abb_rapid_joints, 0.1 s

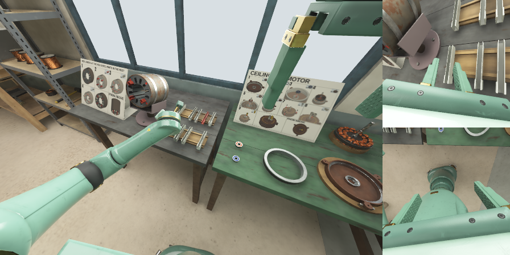R joints 137 35 -80 111 -97 135 -145, 323 -128 437, 0 0 -100, 0 -100 0, 110. L joints 48 24 -48 103 35 -114 50, 603 201 106, 71 30 -63, -23 -75 -62, 30. Torso joints 311. Base. Camera 157 13 530, 70 12 -70, 16 -99 0
T_ROB_R: MoveAbsJ [137.1,34.8,-79.6,110.5,-97.3,135.1,-145.2], vmax, fine, tool0;
T_ROB_R: g_MoveTo 110.0;
T_ROB_L: MoveAbsJ [47.7,24.0,-48.1,103.2,35.3,-113.6,50.0], vmax, fine, tool0;
T_ROB_L: g_MoveTo 30.4;
Set_torso [311.1];
Set_base [0.0,0.0,0.0];

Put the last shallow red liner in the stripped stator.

T_ROB_R: MoveAbsJ [137.1,34.8,-79.5,110.5,-97.3,135.1,-145.1], vmax, fine, tool0;
T_ROB_L: MoveAbsJ [49.7,19.9,-47.9,96.5,35.5,-105.3,51.0], vmax, fine, tool0;
Set_base [-0.1,0.0,0.0];
